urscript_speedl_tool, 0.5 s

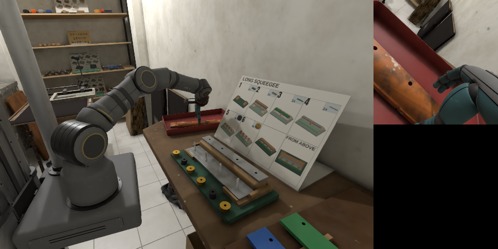R 43 394 963, 0 100 0, -6 0 100, 63, tips 12 1 105, 17 77 106, 4 77 105. Base. Camera 1280, -2 40 91, 100 5 0

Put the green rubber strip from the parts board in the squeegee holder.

speedl(in_tool([0.094, -0.113, -0.115, 0.00, 0.00, 0.00]), a=5)
rq_move(51)
set_thumb([0.000, 0.002, 0.000])
set_index([0.001, -0.002, 0.000])
set_middle([-0.002, -0.001, 0.000])
set_base([0.000, 0.000, 0.000])
